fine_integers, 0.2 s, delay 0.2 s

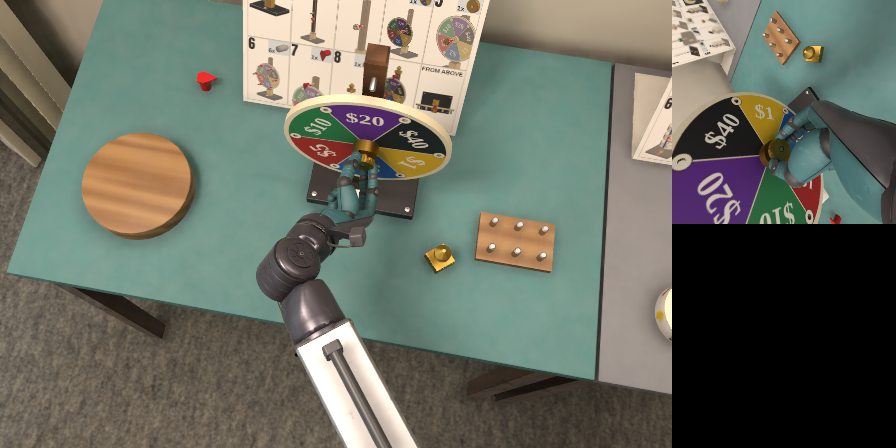R 813 115 229, 96 -29 1, -13 -46 -88, 25, tips 15 27 122, 24 67 123, 6 67 123, -8 29 64, -17 31 57. Base. Camera 422 194 1131, 32 -3 -95, -11 -99 0
81302,11526,22937,-14658,11961,-17694,2483,1531,2693,12183,2446,6686,12299,587,6667,12294,-793,2868,6404,-1719,3139,5671,0,0,0

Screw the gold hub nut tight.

81277,11431,23017,-9427,14534,-13258,2646,1397,2528,12192,2518,6623,12309,591,6750,12286,-789,2814,6354,-1617,3085,5801,8,8,5
